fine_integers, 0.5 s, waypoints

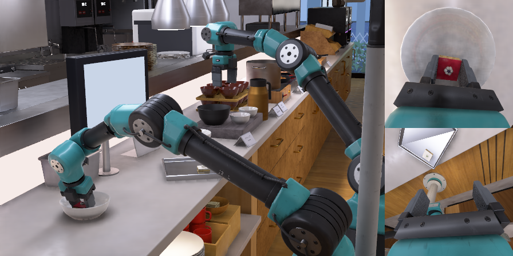R 698 -463 353, 0 0 -100, 0 -100 0, 94. L 802 205 40, 11 -40 -91, -97 -26 0, 44. Camera -440 1324 666, 57 -79 -23, -81 -58 -2
69802,-46348,35342,-31415,-1,-1,9400,80240,20546,4048,22563,-17343,4851,4362

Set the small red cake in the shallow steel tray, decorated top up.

69803,-46346,35340,-31415,1,-1,9400,79868,15562,12697,23099,-16824,4864,4017
